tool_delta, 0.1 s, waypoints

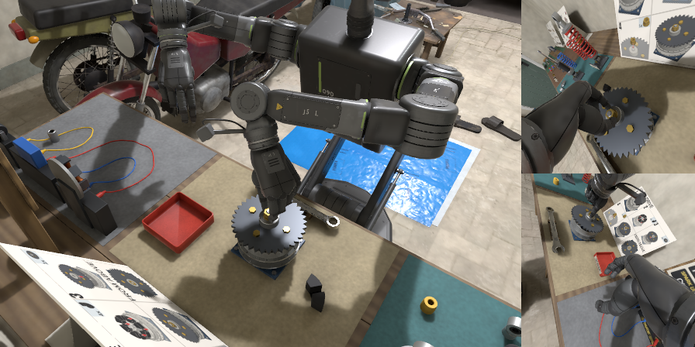R -171 523 747, 0 100 0, 15 0 -99, 57, tips 15 11 124, 24 83 126, 6 83 125, -10 40 66, -21 39 60. L 16 587 483, 0 100 -1, -43 1 90, 6, tips 15 -31 124, 16 -60 125, 7 -44 65, -10 -40 58, -21 -41 52. Base. Camera 713, 0 70 71, 100 0 0

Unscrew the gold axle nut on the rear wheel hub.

R500501500500500500499t500500500i500500500m500500500r500500500l500500500 L501500500500500500494t499500500i500499500m500500499r500500500l500500499 B500500500
